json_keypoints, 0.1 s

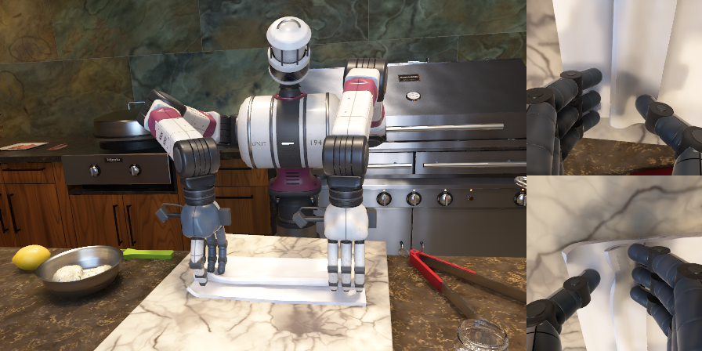R 677 -121 52, -1 0 -100, -100 3 1, 29, tips 0 -23 147, 23 21 149, 0 25 149, -23 22 149. L 683 154 52, -1 0 -100, -100 3 1, 32, tips 0 29 145, 23 -20 149, 0 -21 149, -23 -21 149. Camera 1416 134 436, -96 -17 -24, -16 99 -5
{"right": {"points": [677.5, -120.8, 172.5, 701.5, -122.0, 52.4, 652.1, -120.4, 52.6], "thumb": [0.0, -22.6, 146.5], "index": [23.0, 21.4, 148.7], "middle": [0.0, 24.5, 148.7], "ring": [-23.0, 22.1, 148.6]}, "left": {"points": [683.5, 154.1, 172.1, 656.5, 155.1, 52.3, 708.6, 153.5, 51.8], "thumb": [0.0, 29.2, 145.3], "index": [23.0, -20.2, 149.1], "middle": [0.0, -20.6, 149.0], "ring": [-23.0, -20.6, 148.9]}}

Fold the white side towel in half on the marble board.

{"right": {"points": [681.0, -120.6, 172.5, 731.1, -122.7, 52.3, 629.8, -119.4, 52.7], "thumb": [0.0, -52.4, 144.8], "index": [23.0, 42.7, 148.2], "middle": [0.0, 47.6, 146.7], "ring": [-23.0, 44.1, 147.6]}, "left": {"points": [687.3, 152.9, 172.1, 634.2, 154.6, 52.4, 738.8, 151.5, 51.7], "thumb": [0.0, 53.1, 144.9], "index": [23.0, -49.6, 147.0], "middle": [0.0, -50.1, 146.6], "ring": [-23.0, -49.8, 146.6]}}
